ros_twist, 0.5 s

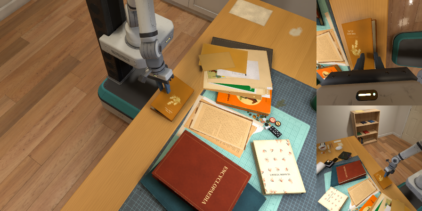R 376 -239 50, 31 0 -95, -95 1 -31, 28. Camera 679 -743 937, -28 41 -87, 83 56 0

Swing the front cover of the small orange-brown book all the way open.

twist: {linear: {x: 0.111, y: -0.001, z: 0.114}, angular: {x: -0.01, y: 0.21, z: 0.01}}
gripper: {position: 0.020}
